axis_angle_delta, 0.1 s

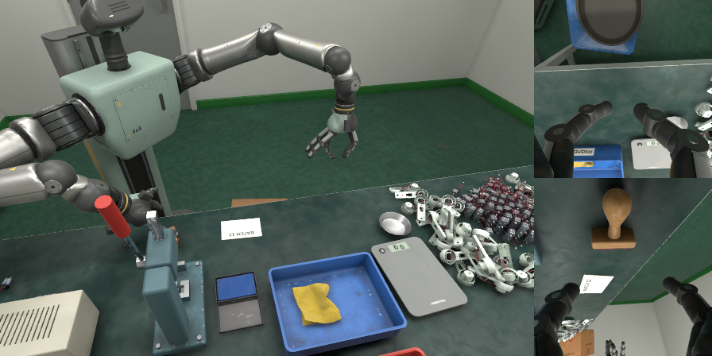R 378 -194 100, 14 58 -80, -93 36 10, 93, tips 0 -58 146, 23 102 130, 0 52 147, -23 102 129. L 692 296 163, 12 -13 -98, 79 61 1, 22, tips 0 21 145, 23 -102 129, 0 -19 147, -23 -102 129. Camera 941 -516 759, -42 63 -65, 83 55 0

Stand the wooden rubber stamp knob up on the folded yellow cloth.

right position: -0.3 -1.0 -1.0; rotation: 0.64 0.09 -0.76 6.6; gripper: 7.7; thumb: 0.0 0.7 -0.1; middle: 0.0 -1.1 0.0; ring: 0.0 -0.1 0.1
left position: 0.0 0.0 0.0; rotation: -0.93 -0.31 0.19 0.1; thumb: 0.0 0.1 0.0; index: 0.0 0.0 0.0; middle: 0.0 0.0 0.0; ring: 0.0 0.0 0.0
